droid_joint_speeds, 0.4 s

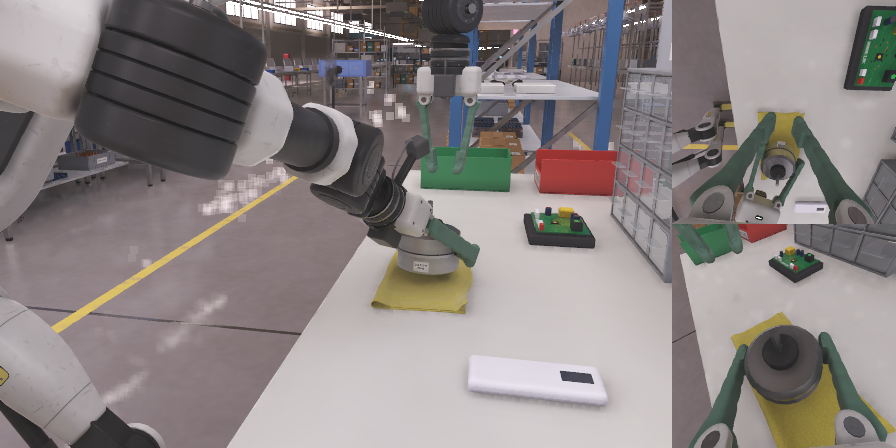R joints 104 0 -103 82 -15 -25 -93, 593 257 846, 39 73 -56, 88 -47 0, 105. L joints -32 136 54 94 -72 17 39, 596 406 946, 0 0 -100, 99 -14 0, 26. Torso joints 390. Camera 650 -626 1122, -22 94 -27, 97 23 -1

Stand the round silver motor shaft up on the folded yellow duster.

[-0.04, -0.02, -0.04, -0.05, 0.06, 0.02, -0.04, 0.40, 0.00, 0.00, 0.00, 0.00, 0.00, 0.00, 0.00, 0.79, 0.000]
